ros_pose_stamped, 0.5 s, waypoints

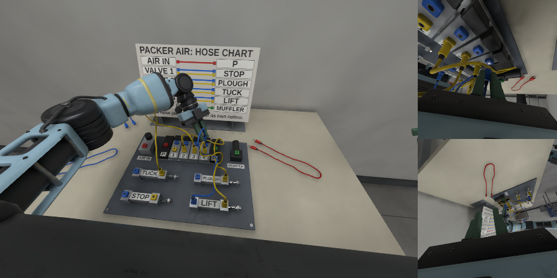R 464 -519 251, 26 70 -67, -94 34 0, 25. L 546 62 95, -43 -43 -79, 70 -71 0, 12. Base. Head 5 50. Camera 175 7 522, 64 6 -76, 9 -100 0
right_pose: {position: {x: 0.4637, y: -0.5188, z: 0.2514}, orientation: {x: -0.523, y: 0.749, z: 0.233, w: 0.333}}
right_gripper: {position: 0.0251}
left_pose: {position: {x: 0.5460, y: 0.0623, z: 0.0950}, orientation: {x: 0.876, y: 0.360, z: -0.296, w: 0.125}}
left_gripper: {position: 0.0125}
base: {forward: 0.0000, left: 0.0000, turn_left: 0.000}
head: {pan: 0.094, tilt: 0.870}

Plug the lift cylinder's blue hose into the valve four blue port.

right_pose: {position: {x: 0.4639, y: -0.5189, z: 0.2514}, orientation: {x: -0.523, y: 0.749, z: 0.233, w: 0.333}}
left_pose: {position: {x: 0.5438, y: 0.0599, z: 0.0899}, orientation: {x: 0.876, y: 0.360, z: -0.296, w: 0.125}}
left_gripper: {position: 0.0000}
base: {forward: -0.0001, left: 0.0000, turn_left: 0.000}
